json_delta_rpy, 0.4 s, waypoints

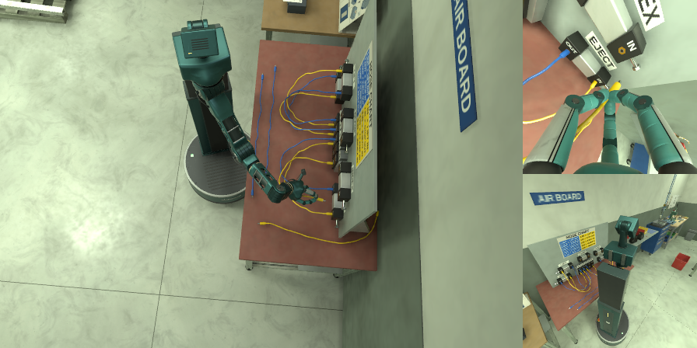R 578 362 238, 37 76 -53, 90 -14 42, 1, tips 0 -9 154, 5 3 151, -10 6 154. Base. Camera 973 -48 2122, -29 10 -95, 25 97 3

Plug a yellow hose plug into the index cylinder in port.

{"arm": {"position": {"x": -9.5, "y": 35.5, "z": 10.0}, "rotation": {"roll": 1.4, "pitch": -0.5, "yaw": 9.1}, "grip": 0.00, "thumb": {"thumb_x": 0.0, "thumb_y": 7.6, "thumb_z": -4.0}, "index": {"index_x": -5.2, "index_y": -3.0, "index_z": -3.1}, "middle": {"middle_x": 9.9, "middle_y": -6.4, "middle_z": -5.9}}, "base": {"forward": 0.5, "left": 0.0, "turn_left": 0.0}}
